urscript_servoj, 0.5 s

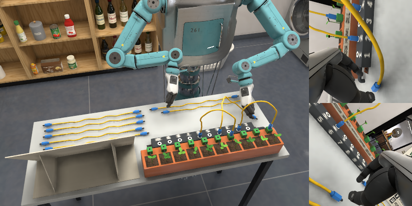R joints 31 44 -69 136 -12 -108 71, 368 -227 77, 12 -31 -94, 97 -17 18, 13, tips 15 27 124, 15 66 125, 6 44 74. L joints 52 35 -83 112 -1 -81 41, 482 161 42, 30 48 -82, -87 50 -3, 26, tips 15 -19 125, 15 -75 125, 6 -44 75. Torso joints 332. Base. Camera 1208 -446 987, -68 12 -72, 19 98 -1
servoj([0.5423, 0.7761, -1.2042, 2.3777, -0.2027, -1.8801, 1.2477]) # right
rq_move(221) # right
set_thumb([0.015, 0.027, 0.124]) # right
set_index([0.015, 0.066, 0.125]) # right
set_middle([0.006, 0.044, 0.074]) # right
servoj([0.9114, 0.6178, -1.4570, 1.9464, -0.0106, -1.4129, 0.7180]) # left
rq_move(187) # left
set_thumb([0.015, -0.019, 0.125]) # left
set_index([0.015, -0.075, 0.125]) # left
set_middle([0.006, -0.044, 0.075]) # left
set_torso([0.332])
set_base([0.000, 0.000, 0.0000])

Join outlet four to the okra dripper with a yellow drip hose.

servoj([0.5423, 0.7761, -1.2038, 2.3778, -0.2018, -1.8800, 1.2477]) # right
rq_move(220) # right
servoj([0.9228, 0.7440, -1.4641, 1.9979, 0.0505, -1.1807, 0.6398]) # left
rq_move(220) # left
set_thumb([0.016, -0.025, 0.125]) # left
set_index([0.015, -0.069, 0.125]) # left
set_middle([0.006, -0.044, 0.074]) # left
